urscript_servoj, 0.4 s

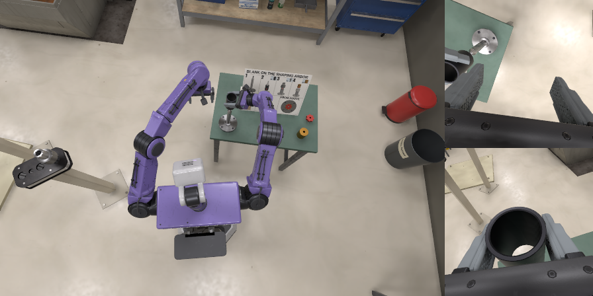R joints 136 8 -8 88 96 -77 75, 619 -174 324, 32 83 -45, 93 -36 0, 63. L joints 140 -12 40 47 21 -115 75, 538 -28 476, 0 0 -100, 0 100 0, 94. Torso joints 780. Base. Camera -17 -59 1448, 30 -5 -95, -7 -100 3
servoj([2.3791, 0.1477, -0.1446, 1.5320, 1.6806, -1.3485, 1.3135]) # right
rq_move(84) # right
servoj([2.4397, -0.2110, 0.7000, 0.8255, 0.3675, -2.0083, 1.3176]) # left
rq_move(0) # left
set_torso([0.780])
set_base([0.000, 0.000, 0.0000])

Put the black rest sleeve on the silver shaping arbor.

servoj([2.2972, 0.1527, -0.1340, 1.5218, 1.7021, -1.3231, 1.2353]) # right
rq_move(111) # right
servoj([2.4413, -0.2104, 0.7003, 0.8278, 0.3670, -2.0070, 1.3174]) # left
